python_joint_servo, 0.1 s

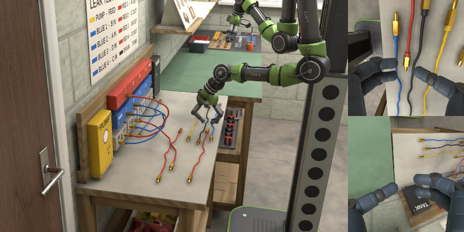R joints 45 -12 136 -1 -100 -136, 330 -390 1141, 23 37 -90, -16 93 34, 24, tips 0 -21 129, 12 20 131, -12 20 131. L joints -18 -22 105 -13 -48 -157, 355 146 909, -6 0 -100, 100 -2 -6, 24, tips 0 21 130, 12 -20 131, -12 -20 131. Torso joints 836. Base. Camera 192 1701 1614, 18 -90 -40, -98 -20 2
right.servo_j([0.786, -0.207, 2.378, -0.021, -1.741, -2.380])
right.gripper.move(0.024)
right.move_thumb(0.000, -0.021, 0.129)
right.move_index(0.012, 0.020, 0.131)
right.move_middle(-0.012, 0.020, 0.131)
left.servo_j([-0.322, -0.384, 1.829, -0.233, -0.844, -2.740])
left.gripper.move(0.024)
left.move_thumb(0.000, 0.021, 0.130)
left.move_index(0.012, -0.020, 0.131)
left.move_middle(-0.012, -0.020, 0.131)
torso.move(0.836)
base.move(0.000, 0.000, 0.000)

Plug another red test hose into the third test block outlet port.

left.servo_j([-0.319, -0.380, 1.802, -0.237, -0.821, -2.735])
left.gripper.move(0.022)
left.move_thumb(0.000, 0.018, 0.130)
left.move_index(0.012, -0.018, 0.131)
left.move_middle(-0.012, -0.018, 0.131)
